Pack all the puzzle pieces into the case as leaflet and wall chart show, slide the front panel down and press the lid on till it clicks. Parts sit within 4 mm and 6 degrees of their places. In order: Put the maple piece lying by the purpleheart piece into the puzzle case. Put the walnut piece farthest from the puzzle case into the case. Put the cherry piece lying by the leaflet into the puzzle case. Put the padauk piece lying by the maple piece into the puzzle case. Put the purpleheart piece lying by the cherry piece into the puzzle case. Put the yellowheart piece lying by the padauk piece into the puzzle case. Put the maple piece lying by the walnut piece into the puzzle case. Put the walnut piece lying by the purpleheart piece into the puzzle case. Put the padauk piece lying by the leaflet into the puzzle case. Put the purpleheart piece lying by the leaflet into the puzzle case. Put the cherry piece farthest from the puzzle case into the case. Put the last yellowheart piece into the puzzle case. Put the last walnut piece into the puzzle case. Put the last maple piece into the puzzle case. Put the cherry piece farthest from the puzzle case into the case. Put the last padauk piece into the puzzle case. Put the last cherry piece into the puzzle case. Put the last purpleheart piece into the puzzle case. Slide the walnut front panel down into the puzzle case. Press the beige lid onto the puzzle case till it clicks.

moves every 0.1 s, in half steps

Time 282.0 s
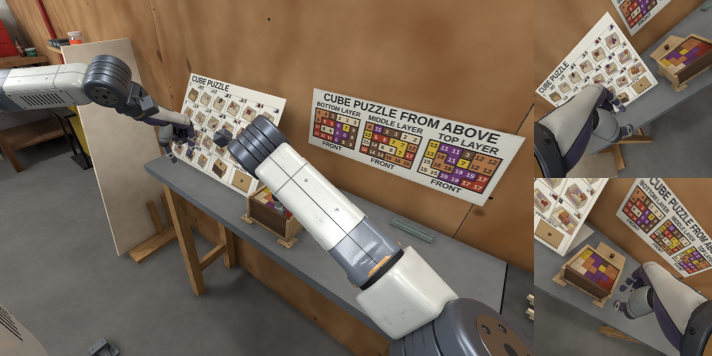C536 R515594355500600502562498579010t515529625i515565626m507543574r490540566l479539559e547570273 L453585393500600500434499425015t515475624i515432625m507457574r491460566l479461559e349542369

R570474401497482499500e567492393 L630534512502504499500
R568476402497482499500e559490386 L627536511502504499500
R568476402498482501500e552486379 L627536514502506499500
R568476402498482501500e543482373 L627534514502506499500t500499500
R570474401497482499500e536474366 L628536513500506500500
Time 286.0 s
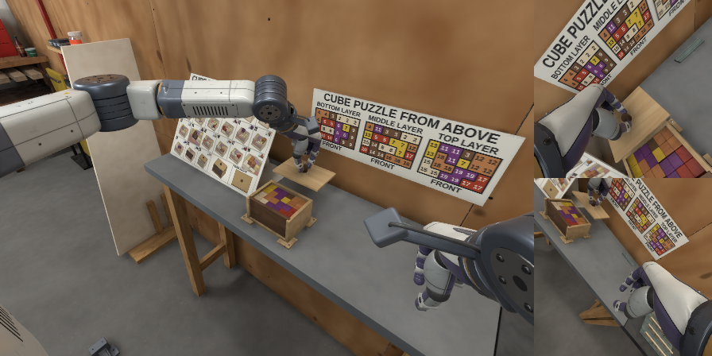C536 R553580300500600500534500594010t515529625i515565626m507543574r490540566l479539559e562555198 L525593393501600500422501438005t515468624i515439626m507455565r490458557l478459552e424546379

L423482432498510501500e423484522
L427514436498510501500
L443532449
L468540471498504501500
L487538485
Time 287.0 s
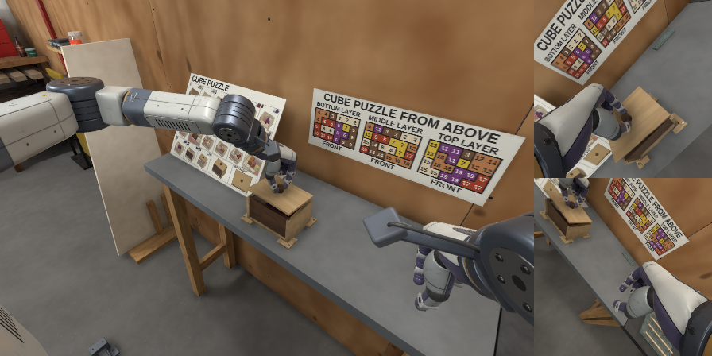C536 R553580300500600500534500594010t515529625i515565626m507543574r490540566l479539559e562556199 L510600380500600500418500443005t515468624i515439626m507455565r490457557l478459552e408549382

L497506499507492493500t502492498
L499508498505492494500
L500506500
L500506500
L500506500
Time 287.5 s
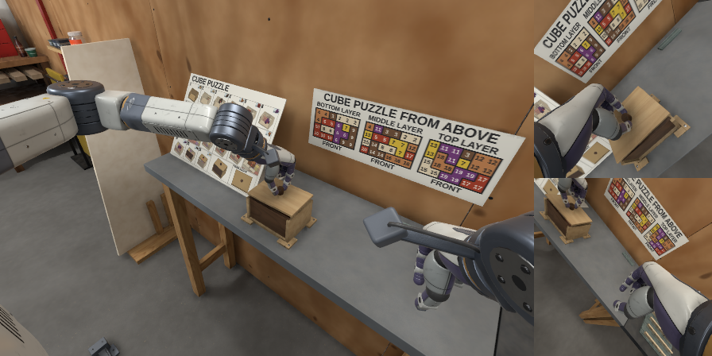C536 R553580300500600500534500594010t515529625i515565626m507543574r490540566l479539559e562556199 L510602380504600503421505439006t516468624i515440626m507455565r490457557l478459552e407550382

L500506500
L500504500
L499506498
L500506500
L500506500
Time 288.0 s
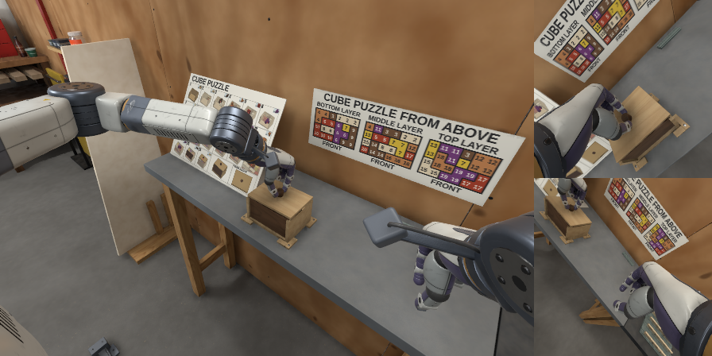C536 R553580300500600500534500594010t515529625i515565626m507543574r490540566l479539559e562556199 L510603380504600503421505439006t515468624i515440626m507455565r490457557l478459552e407551382

hold
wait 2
L500502500
L500508500
L500514500
L500518500500500500500
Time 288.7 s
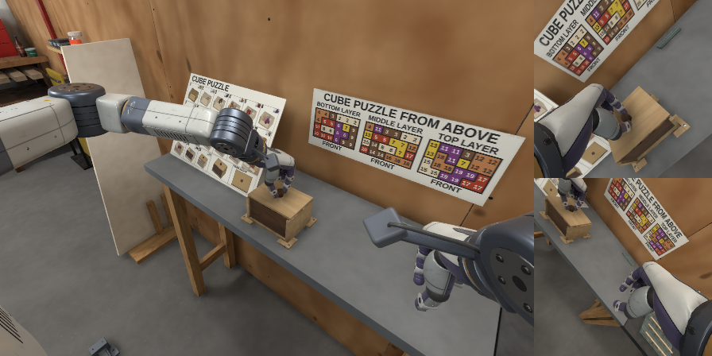C536 R553580300500600500534500594010t515529625i515565626m507543574r490540566l479539559e562556199 L510604380504600504421505439005t515468624i515440626m507455565r490457557l478459552e407552382

L500522500
L500526500
hold
hold
L501508502t500494499i501506498
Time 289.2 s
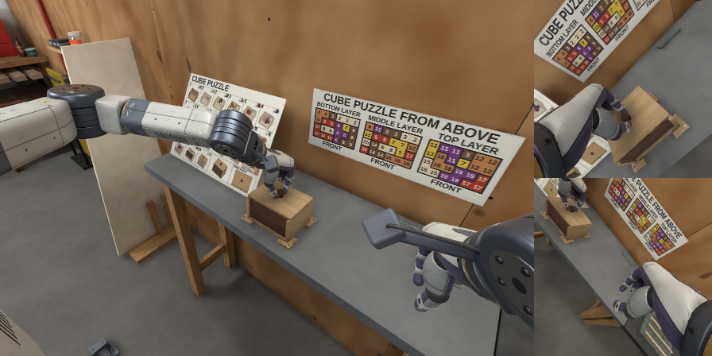C536 R553580299500600500534499594010t515529625i515565626m507543574r490540566l479539559e562556199 L510604380505600504421506439005t515467624i515439626m507455565r490457557l478459552e407552382

L501510502t500498500i500502500
L501498502t500501500i500499500
L498478501t500503500i499496500
L499448498t500505500i499495500
L494424492t500509500i499491499m500500502r500502503l500500502
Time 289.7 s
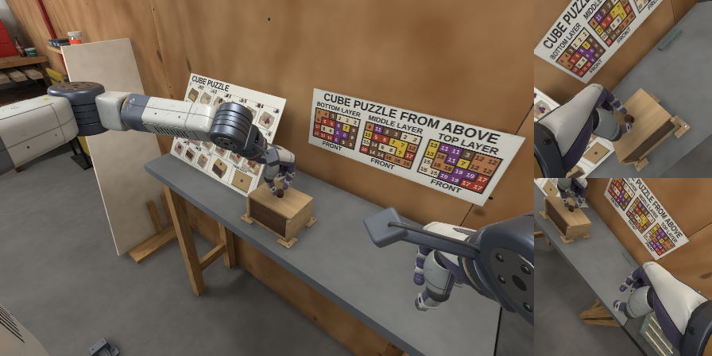C536 R553580300500600500534500594010t515529625i515565626m507543574r490540566l479539559e562556199 L510599380504600503421505439011t515471624i515436626m507455565r490457557l478459552e407550382

L479412473t500505500i500494499m500501507r500502504l500501503e488454504
Re500498500 L463412457r500503504e478452503
L454426447m500499504r500502503l501502504e471462503
L454448447i500501500m500500502r500500502e478472500
L462462456m500500502r500500502l501501503
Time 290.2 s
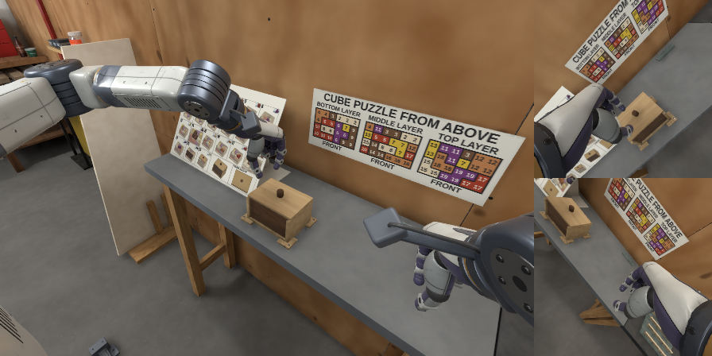C536 R553580300500600500534500594010t515529625i515565626m507543574r490540566l479539559e562555199 L501580370504600504421506439019t515476624i515430625m507455572r490461563l479461557e402540383

L472472466r500500502
L485486481m499500502r500500502l500500502
hold
Lr500499501
Lr500499501
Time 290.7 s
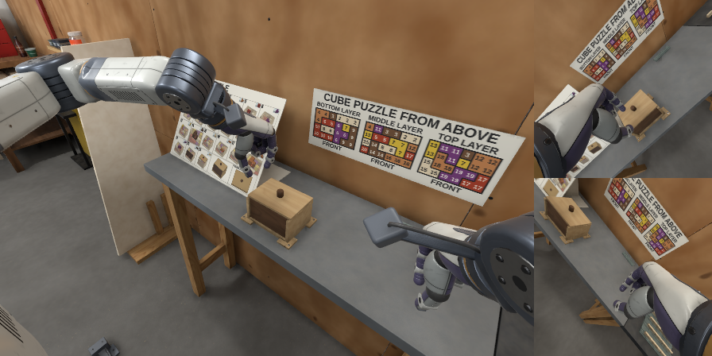C536 R553580300500600500534500594010t515529625i515565626m507543574r490540566l479539559e562555199 L498576365504600503421505439018t515476624i515430625m506456574r490460565l479461559e400538383

L500500500
hold
hold
hold
hold
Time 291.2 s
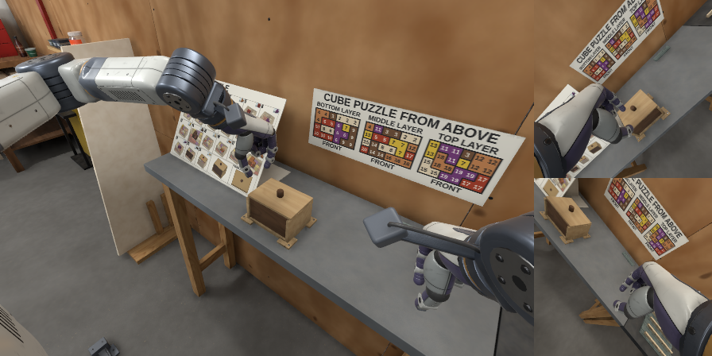C536 R553580300500600500534500594010t515529625i515565626m507543574r490540566l479539559e562555199 L498576365504600503421505439018t515476624i515430625m506456574r490460566l479461560e400538383

hold
hold
hold
hold
hold
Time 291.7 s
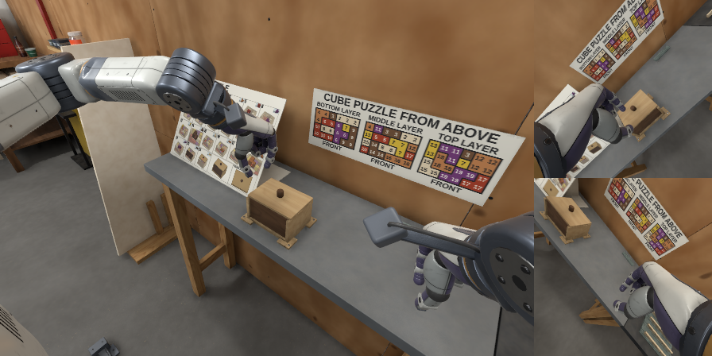C536 R553580300500600500534500594010t515529625i515565626m507543574r490540566l479539559e562555199 L498576365504600503421505439018t515476624i515430625m506456574r490460566l479461560e400538383

done
